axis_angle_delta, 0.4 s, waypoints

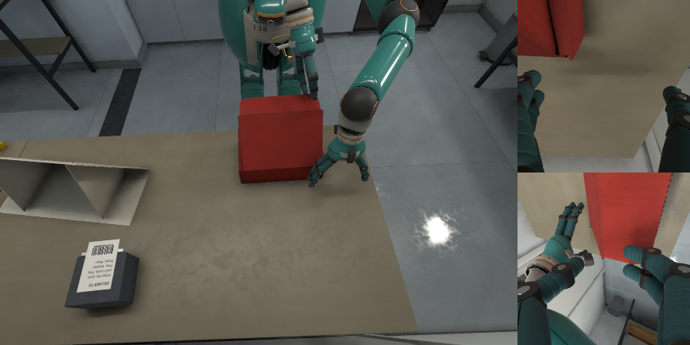R 474 70 1039, 45 21 -87, -88 -1 -47, 42, tips 0 -30 145, 12 29 147, -12 29 147. L 642 144 870, 20 0 -98, -1 100 0, 126, tips 0 75 146, 12 -74 146, -12 -74 146. Base. Camera 981 -67 1491, -51 -1 -86, 4 100 -4

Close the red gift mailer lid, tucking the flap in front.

right position: -0.4 0.0 -2.8; gripper: 4.2; thumb: 0.0 0.0 0.0; index: 0.0 0.0 0.0; middle: 0.0 0.0 0.0
left position: -1.1 0.0 0.0; gripper: 12.6; thumb: 0.0 0.0 0.0; index: 0.0 0.0 0.0
base: 0.0 0.0 0.0
